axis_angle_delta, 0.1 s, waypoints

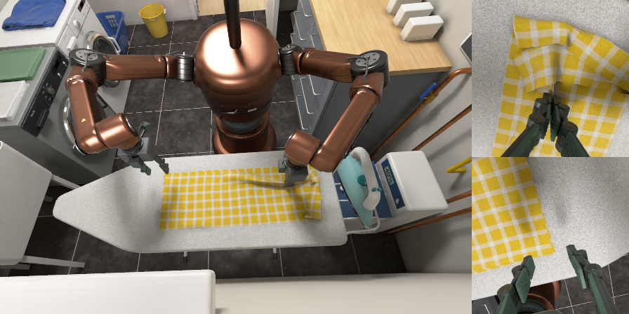R 612 -319 973, 0 1 -100, 1 -100 -1, 58. L 669 168 918, 1 0 -100, 100 -1 1, 2. Camera 964 22 1730, -45 -5 -89, 3 100 -7

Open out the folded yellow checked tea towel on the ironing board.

right position: 0.0 0.0 0.0
left position: -0.1 0.0 1.7; gripper: 0.0
